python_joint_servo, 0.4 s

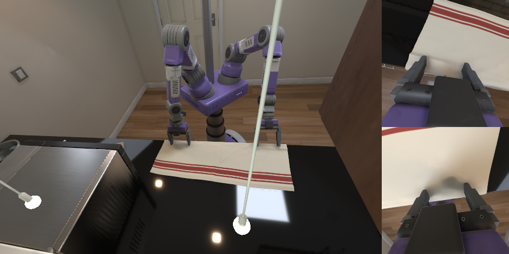R joints 7 21 -53 137 52 8 -61, 221 -434 15, 10 -10 -99, -70 -71 0, 88. L joints -23 58 -4 105 -11 -19 -15, 538 -110 20, 54 -48 -69, -67 -74 0, 90. Torso joints 287. Camera 865 -706 754, -64 35 -68, 58 81 -13
right.servo_j([0.115, 0.363, -0.922, 2.394, 0.913, 0.142, -1.061])
right.gripper.move(0.088)
left.servo_j([-0.401, 1.021, -0.074, 1.833, -0.196, -0.335, -0.253])
left.gripper.move(0.090)
torso.move(0.287)

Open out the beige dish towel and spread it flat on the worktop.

right.servo_j([0.131, 0.367, -0.907, 2.393, 0.920, 0.139, -1.067])
left.servo_j([-0.428, 1.073, -0.033, 1.598, -0.200, -0.135, -0.243])
